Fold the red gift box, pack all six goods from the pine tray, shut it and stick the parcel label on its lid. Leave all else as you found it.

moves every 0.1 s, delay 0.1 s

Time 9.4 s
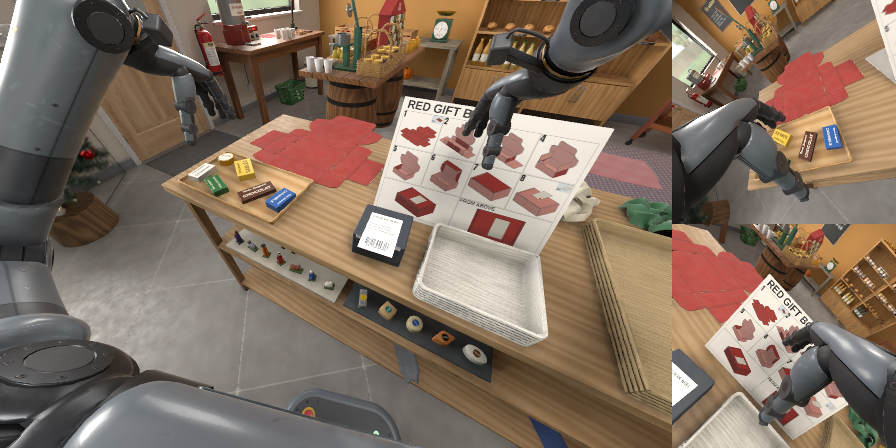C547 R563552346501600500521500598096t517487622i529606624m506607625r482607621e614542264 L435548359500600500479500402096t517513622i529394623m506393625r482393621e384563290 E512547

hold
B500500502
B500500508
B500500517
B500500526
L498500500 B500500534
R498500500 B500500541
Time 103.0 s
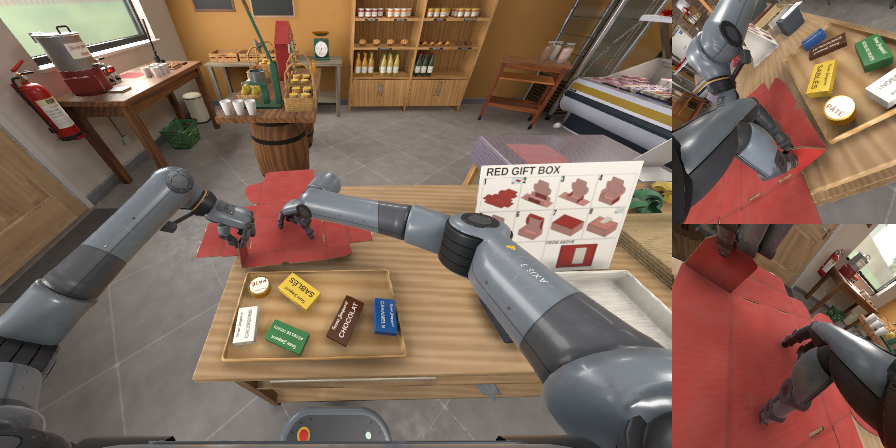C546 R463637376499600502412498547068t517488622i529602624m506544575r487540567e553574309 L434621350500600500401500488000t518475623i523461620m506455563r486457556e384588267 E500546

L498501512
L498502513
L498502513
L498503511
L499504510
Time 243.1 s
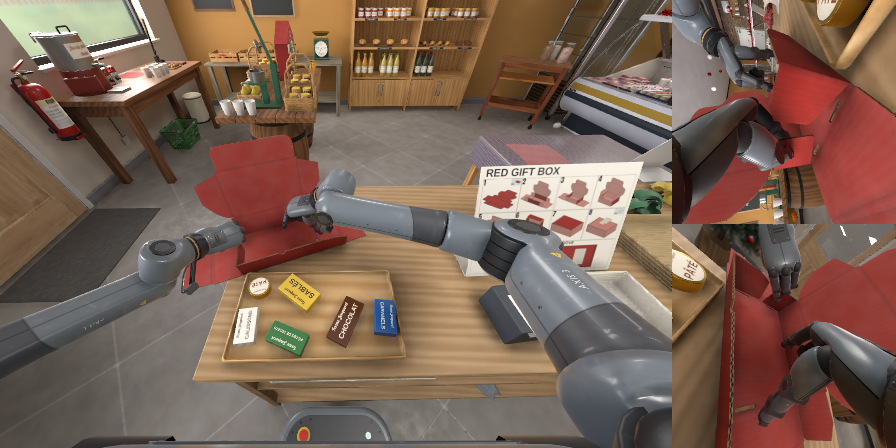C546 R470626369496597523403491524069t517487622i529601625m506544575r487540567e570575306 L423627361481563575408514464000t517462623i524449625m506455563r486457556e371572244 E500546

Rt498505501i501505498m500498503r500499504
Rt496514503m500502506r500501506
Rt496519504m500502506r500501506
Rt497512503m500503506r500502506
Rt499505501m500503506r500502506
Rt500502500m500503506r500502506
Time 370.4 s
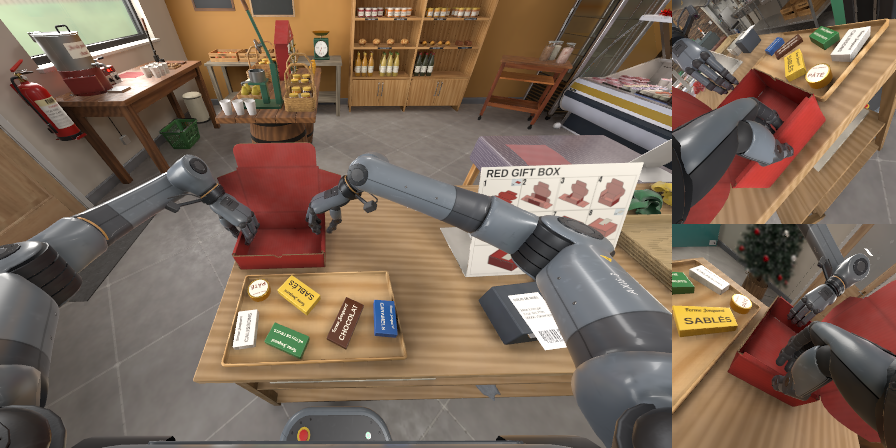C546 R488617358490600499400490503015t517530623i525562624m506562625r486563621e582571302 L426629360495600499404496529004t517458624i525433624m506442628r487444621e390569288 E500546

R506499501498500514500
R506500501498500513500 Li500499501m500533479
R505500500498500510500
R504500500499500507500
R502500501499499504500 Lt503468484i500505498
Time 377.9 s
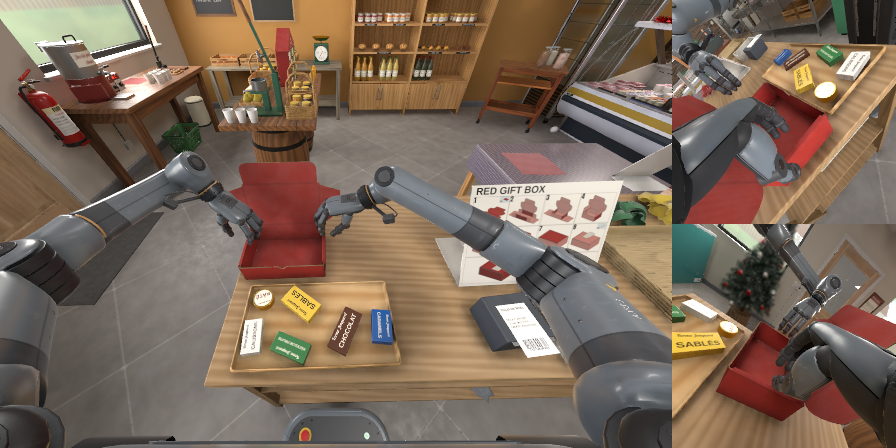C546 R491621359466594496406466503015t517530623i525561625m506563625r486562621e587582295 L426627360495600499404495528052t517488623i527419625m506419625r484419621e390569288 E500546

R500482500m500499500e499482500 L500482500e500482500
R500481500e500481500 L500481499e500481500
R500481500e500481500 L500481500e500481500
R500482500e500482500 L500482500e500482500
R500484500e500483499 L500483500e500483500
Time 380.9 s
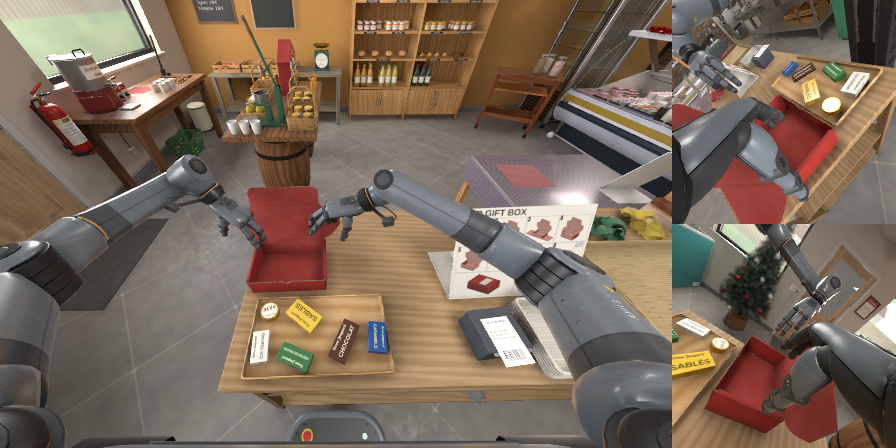C546 R491623358466594496406466503094t517491623i529603625m506602626r487539575e586582295 L426629360495600499404495528096t516513622i529394623m506393624r487460567e390569288 E500546

Rr500501492
Rr500500496
hold
hold
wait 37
R502504491500502499500t500510502i499491502m500496500 L505502495500495499500t500496501i499508501m500505500
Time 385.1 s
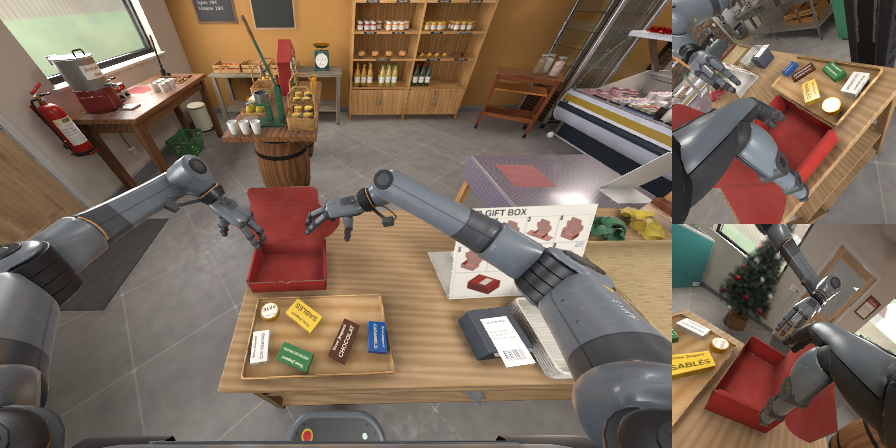C546 R491623358466594496406466503096t516487622i529606623m506607625r487541566e586582295 L426629360495600499404495528096t516513622i529394623m506393624r487460567e390569288 E500546

R504509482500504497500t500516502i499485502m500491500 L511504488500490499500t500491501i499513501m500510500
R505514474500505496500t500516501i499485501m500489500 L516506482501486499500t500490501i499514500m500513500
R505518469500506495500t500511500i499489500m500489500 L519507478501483499500i500505500m500512500
R505518468500506495500t500503500i500497500m500489500 L520507476501482499500t500494500i500503500m500506500
R505517469500506495500t500505500i500499500m500498500 L521507476501482498500t500498500i500502500m500501500
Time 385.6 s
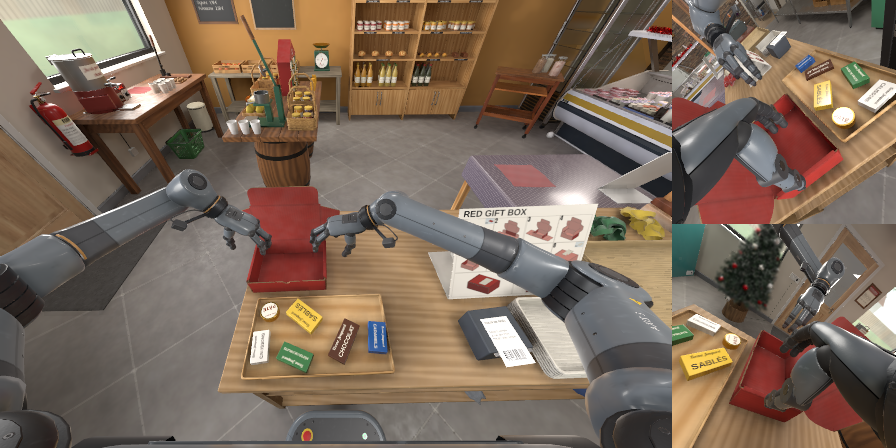C546 R493630347472596498404473511069t517505624i527588625m506594625r487541566e594583289 L433632352496600499400496505077t517502623i528408624m506408624r487460567e383569279 E500546

R506517469500507495500t500501500i500499500m500495500 L522508477501482498500t500491501i500506500m500503500r500500499
R507517467500507496500 L522508478501482498500t500497500i500501500m500502500r500501500
R506517466500506496500 L521508477501482498500t500492500i500503500m500504500r500500499
R505518467500506495500 L521508477501483498500t500501499i500498500m500500501r500500501
R505518468500506495500 L524514477500483499500t500502500
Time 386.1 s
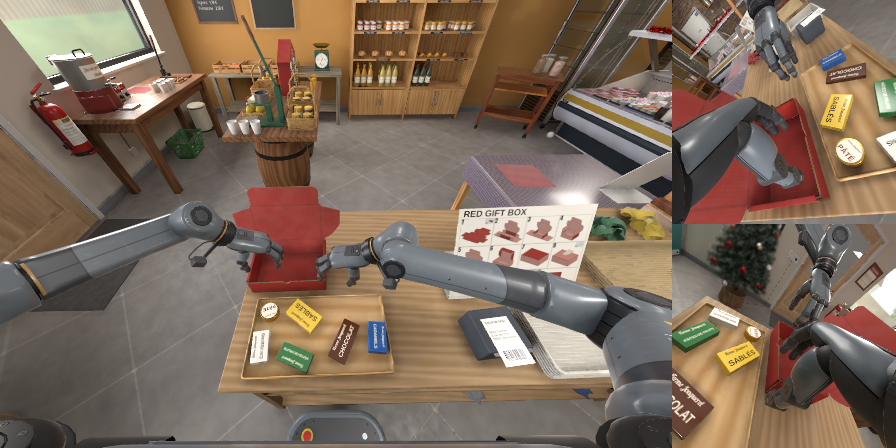C546 R496640329481598501405481523064t517507624i527587625m506587625r487541566e603584279 L445637339499600500405499470065t517494624i527412624m506411624r487460566e375566267 E500546

R505517469500507495500 L526519478500482500500t500503500m500499500
R506517469500507495500 L529520479500482499500
R506516471500506495500 L529520479500483499500
R504512479500504496500 L521514484500488500500e503510502
R501508489500502498500 L513508490500494500500e502520494
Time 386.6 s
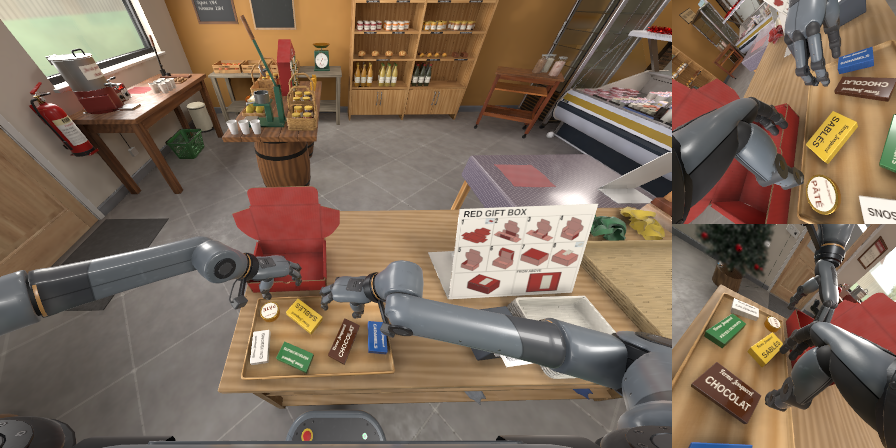C546 R500649312490599503407490535064t517507624i527587625m506587625r487541566e607592265 L460647327500600500419500441070t517496623i527410625m506410624r487460567e375565266 E500546

R500506494500501499500 L515506492500498499500e505543482
R501506494500502499500 L509505495500496500500e510563466
R501505493500502499500 L501505496500493501500e512555464
R501505493500501499500 L502505494500494501500e511536475
R501506493500501498500 L507504494500496500500e513530481
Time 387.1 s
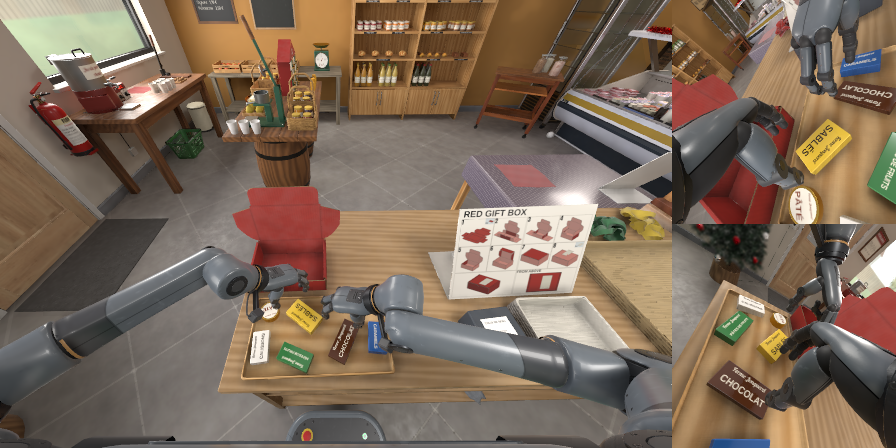C546 R500652308493600503408492538064t517507624i527587625m506587625r487541566e607595261 L465650324500600500425500434070t517496623i527410625m506410624r487460567e379588254 E500546

R501507494499502498500 L508506495500495500500e517532479
R501513492499503498500 L512513492500493500500e528542470
R501520487499503498500 L516521487500490500500e541549460
R502521486499503498500 L514524488501490501500e538537464
R502517489499503498500 L509522492501493501500e526520477
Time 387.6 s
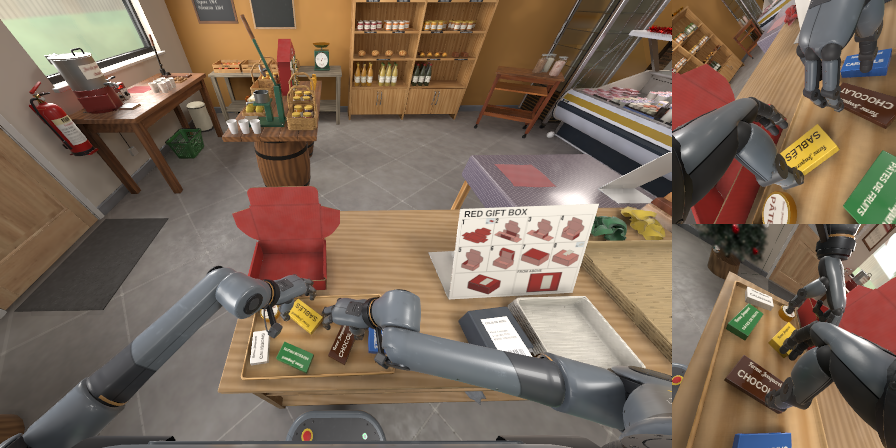C546 R501659303497600502410496543064t517507624i527587625m506587625r487541566e606599256 L471657319501600499435500424070t517496623i527410625m506410624r487460567e392609238 E500546

R501511495 L504515497500496501500e513509488
hold
R499500501 L500501500500500500500
hold
L501500499
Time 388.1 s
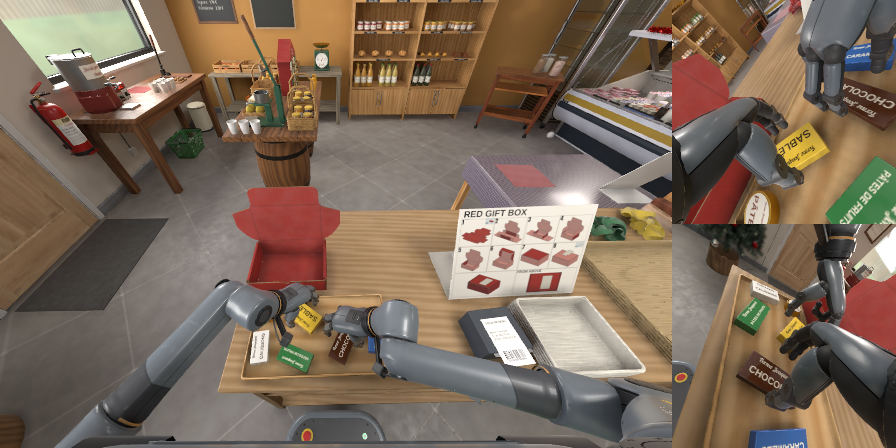C546 R501663301498600501410498544064t517507624i527587625m506587625r487541566e605601253 L472663318500600500439500421070t517496623i527410625m506410624r487460567e399614232 E500546

hold
R500502500 L500501501
R500508501 L500505501e505504497
R501512500 L501510501e509506494
R501512499 L501512500e510506493
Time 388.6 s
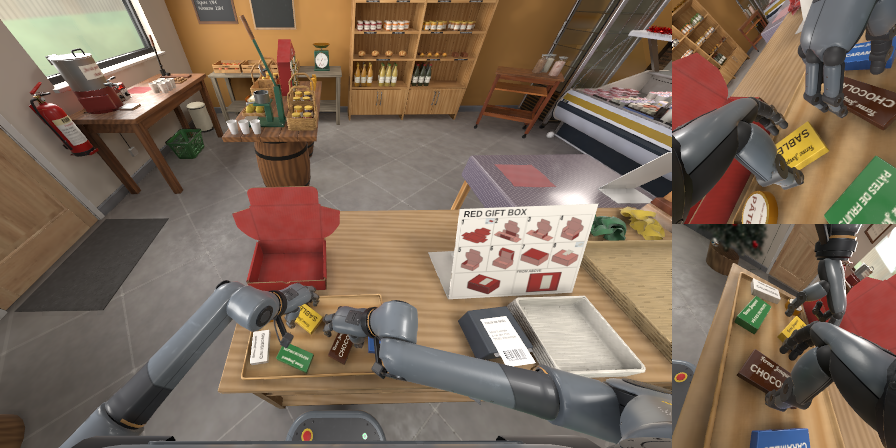C546 R501666301498600501410498544064t517507624i527587625m506587625r487541566e604602253 L472664318500600500439500421070t517496623i527410625m506410624r487460567e400615231 E500546

R501511499 L501511500e510505493
R501511500 L500511500e510505494
R501510501 L500510501e508504496
Le504503498
hold
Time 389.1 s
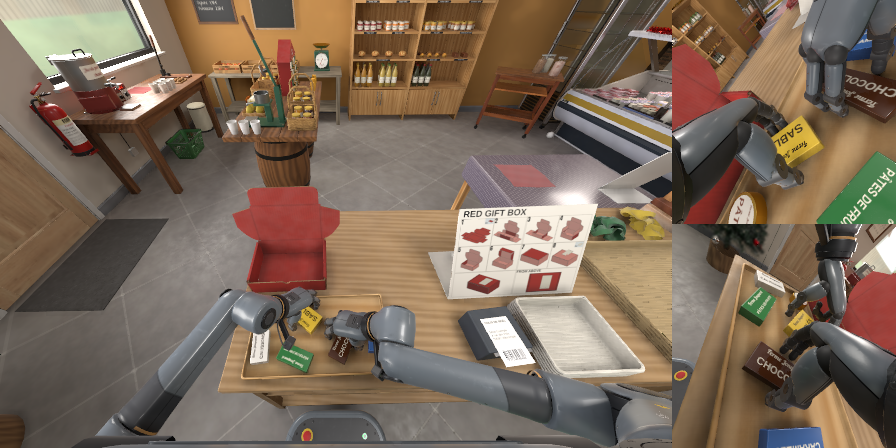C546 R502671301498600501410498544065t517506624i527587625m506587625r487541566e603604252 L473670318500600500439500421070t517496623i527410625m506410624r487460567e406618228 E500546

hold
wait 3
L500499499
L501498499
hold
hold
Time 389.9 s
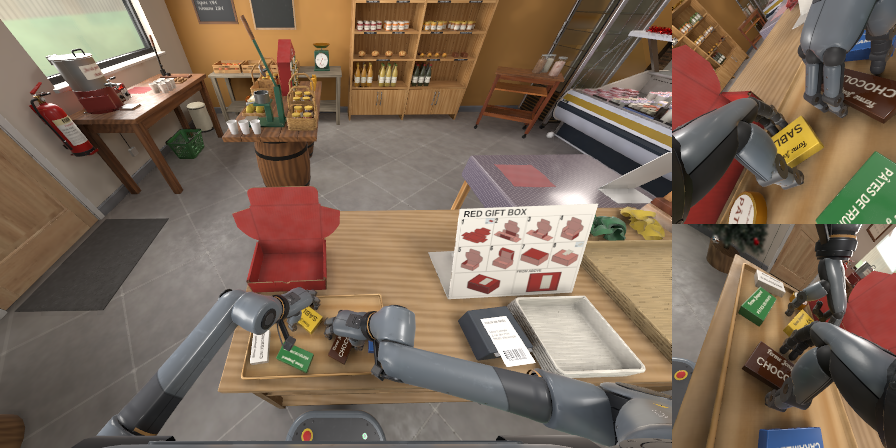C546 R502671301498600501410498544064t517506624i527587625m506587625r487541566e603604252 L473669318500600500439500421070t517496623i527410625m506410624r487460567e406618228 E500546

hold
Rt500505500i500496500m500495500 L499501500t500494500i499506500m500505500e503501497
Le506502495
R500500500i500496500m500495500 Li499506500m500505500
Rt500505500i500496500m500495500 Lt500495500i499505500m500505500
Rt500505500i500495500m500495500 L500500500t500495500i499505500m500505500
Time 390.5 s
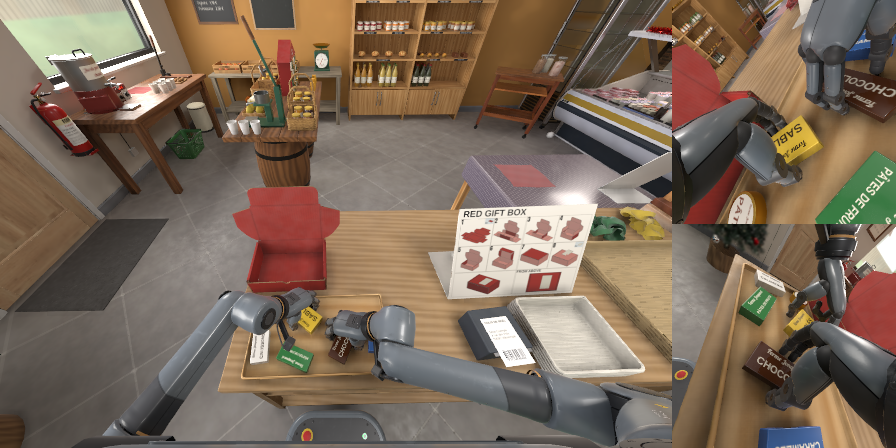C546 R502671301498600501410498544058t517508624i527584625m506582625r487541566e603604252 L472670318500600500439500421059t517491623i527416625m506415624r487460567e407619227 E500546

Rt500505500i500495500m500495500 Li500505500m500505500
Rt500505500i500495500m500494500 Lt500501500i500501500m500505500
Rt500504500i500495500m500494500 Lt500497500i500501500m500501500r500500499
Rt500499500i500495500m500500499 Lt501488499i500505500m500504499r500500497
Rt500501500i500499500m500498499 Lt501479497i499509499m500507498
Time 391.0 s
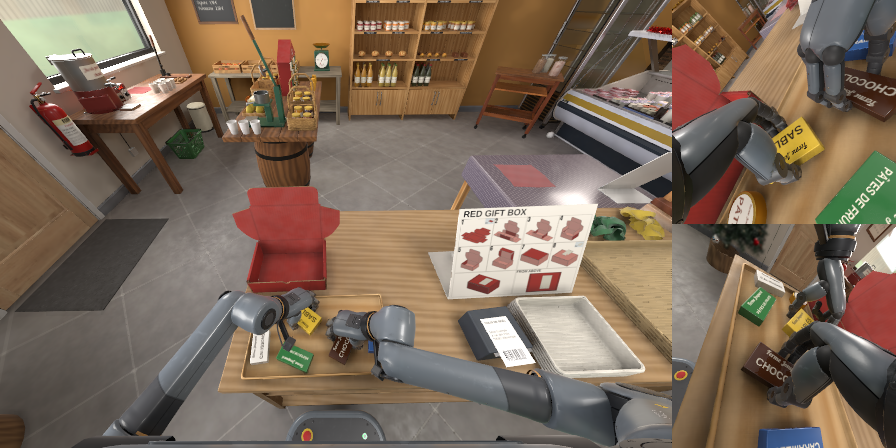C546 R502671301498600501410498544047t517512624i526577625m506576625r487541566e603604252 L472670318500600500439500421053t517490624i527420625m506420625r487460567e407619227 E500546

Rt501509499i500497499m500495498r500500499 Lt501478497i499510499m500509498r500500497
Rt501518498i500493499m500491498r500500497 Lt501478497i499512499m500511498r500500497
Rt502524496i499490498m500489497 Lt502478497r500500497
Rr500500497 Lr500500497
Ri499489498m500488497r500500497 Li499512498r500500497
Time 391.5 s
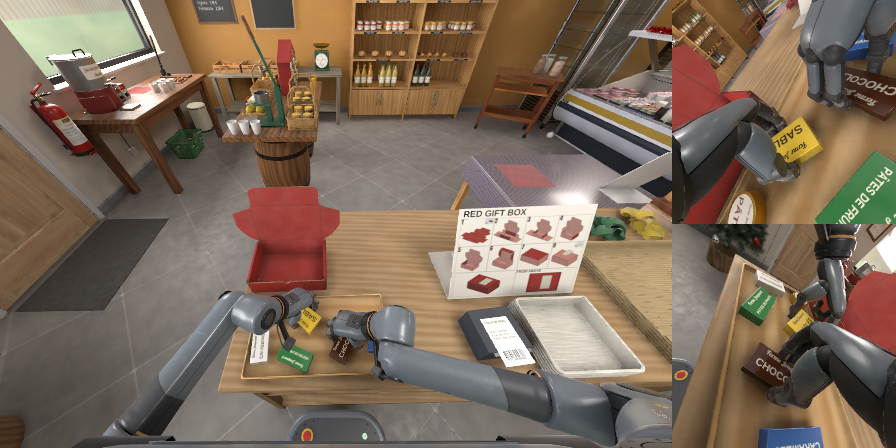C546 R502671301498600501410498544045t517513623i526575625m506575624r487541564e603604252 L472670318500600500439500421050t516486623i527420625m506420625r487460562e407619227 E500546

hold
Rr500500497 L500498500r500499497
R500496500 L500491500500501500500e505503496
R500490500m500489497r500501497 L499481500500502500500e509504495
R500485500 L498472502500504500500r500499499e502501502
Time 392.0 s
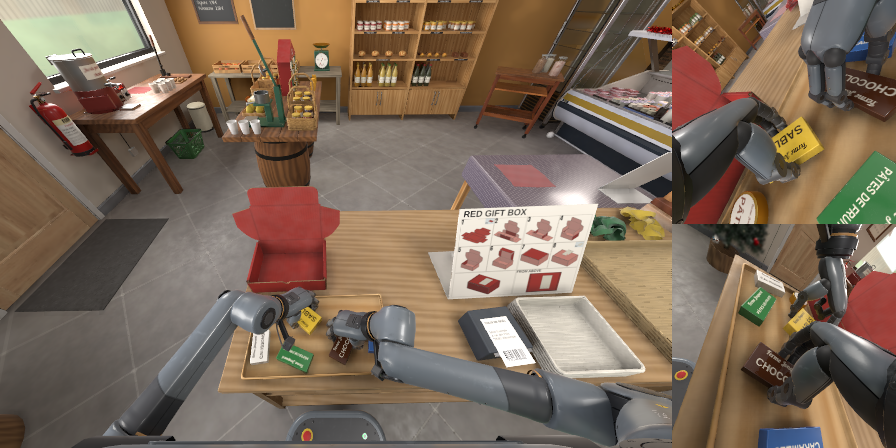C546 R502670301498600501410498544044t517513623i526575625m506574624r487541560e603603252 L473668318500600500439500421050t516487624i526421625m506421625r487459558e408619226 E500546

R501483500 L496466504500507500500
R500482502r500501498 L493465508500511500500
R499482504500499499500 L489467513500513500500
R498483508500498499500 L484477519499515500500
R497485511500496500500e502489518 L480488525499516500500
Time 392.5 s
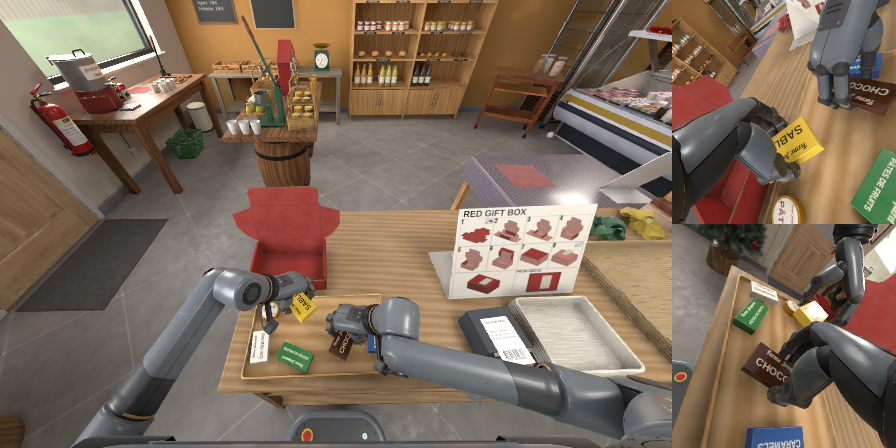C546 R502661302498600501410498544044t517513623i526575625m506574624r486542557e605600254 L469651321500600501427500432049t516487624i526421625m506421625r487458557e404618233 E500546

R497486511500495500500e502488519 L478494528500516500500
R498486511500496500500e501489517 L478495528500517500500e488488533
R498486511500496500500 L479495527500516500500e490487533
R498485511500496500500 L479495528500516500500
R499485511500496500500 L480498530500516500500t504477496r500499499
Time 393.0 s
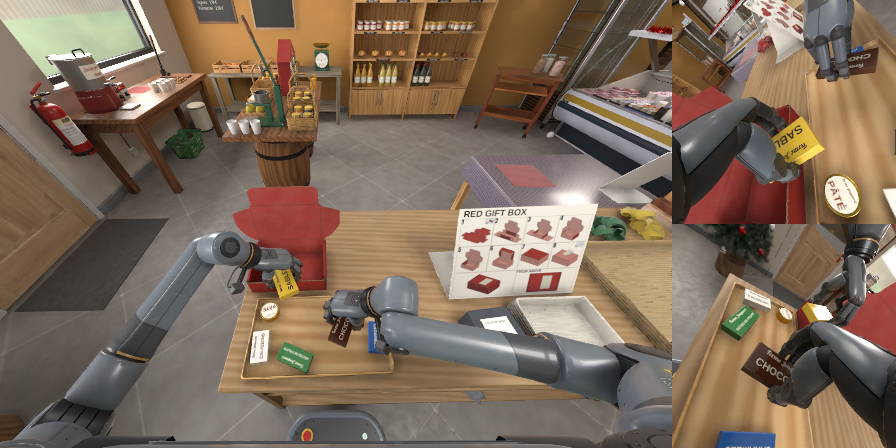C546 R501653308499600501407498537044t517513623i526575625m506574624r486542556e606595263 L458646336500600500409500458049t516487624i526421625m506421625r487458557e399612251 E500546

R499487512500496500500 L481501532500515500500
R498492515500495500500 L484505532500513500500
R498497518500495500500 L486507532501513501500
R497498518500495501500 L487510531501512501500
R497497518500495501500 L488513528500511500500
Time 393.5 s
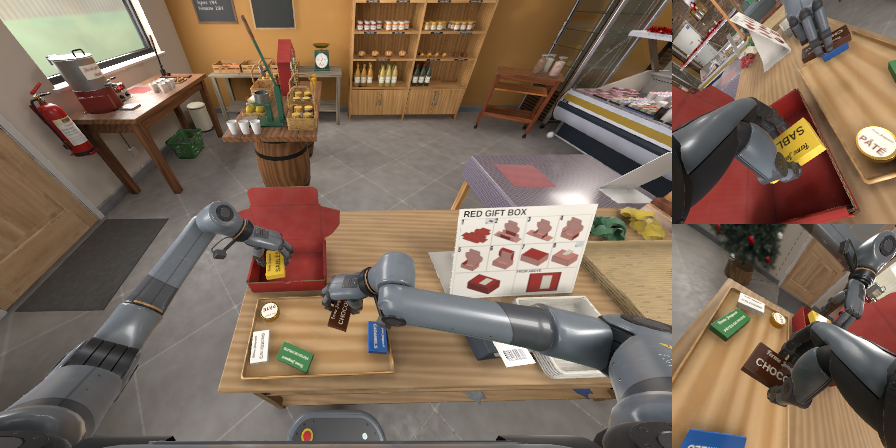C546 R499648316498600501404498528044t517513623i526575625m506574624r486542556e604589273 L447648355500600500401500488049t518487624i526421625m506421625r486457556e403604274 E500546

R497497518500495500500 L492523516500507500500t501477496
R497498517500495500500 L495531506501503501500
R497498515500495500500 L497535500
R497497514500496500500 L498532499
R498498511500497500500 L500525499
